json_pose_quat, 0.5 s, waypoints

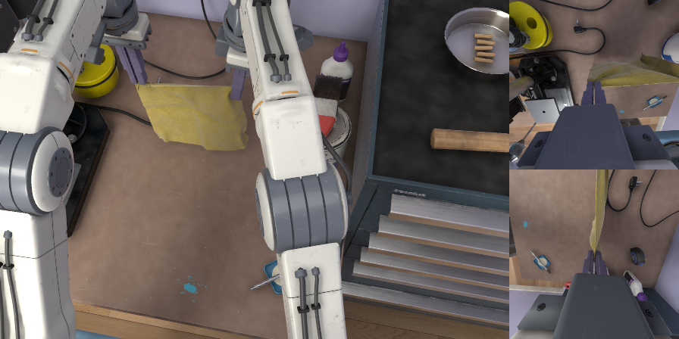R 773 32 232, -1 14 -99, 100 0 -1, 2. L 771 205 232, 0 0 -100, 0 -100 0, 2. Camera 294 -100 924, 44 10 -89, 19 -98 -1
{"right": {"position": [0.773, 0.032, 0.232], "rotation": [0.052, -0.706, -0.705, -0.048], "gripper": 0.002}, "left": {"position": [0.771, 0.205, 0.232], "rotation": [0.001, 1.000, 0.001, 0.000], "gripper": 0.002}}

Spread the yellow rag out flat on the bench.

{"right": {"position": [0.749, 0.029, 0.209], "gripper": 0.003}, "left": {"position": [0.747, 0.204, 0.209], "rotation": [0.000, 1.000, 0.001, 0.000], "gripper": 0.004}}
